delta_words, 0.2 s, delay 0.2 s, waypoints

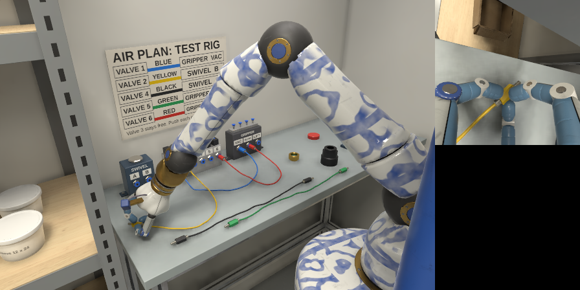R -242 519 658, -57 82 11, -23 -28 93, 11, tips 0 -15 132, 9 5 130, -12 9 132. Base. Camera 532, -2 41 91, 100 5 0

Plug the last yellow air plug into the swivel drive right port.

R right 7 up 31 near 2 tipaway 0 close 11t500506496i497498498m508491493 B500500500
